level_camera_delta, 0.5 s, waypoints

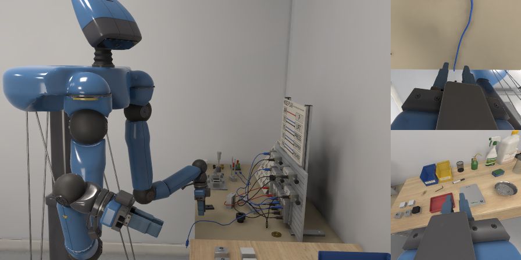R -81 388 872, 93 37 -6, -7 0 -100, 19. L 53 718 1821, 8 100 -2, -17 -1 -99, 36. Base. Camera 785, 1 17 99, 100 -3 0

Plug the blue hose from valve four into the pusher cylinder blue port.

R500500500500500500500 L500551502500500500488 B500500500
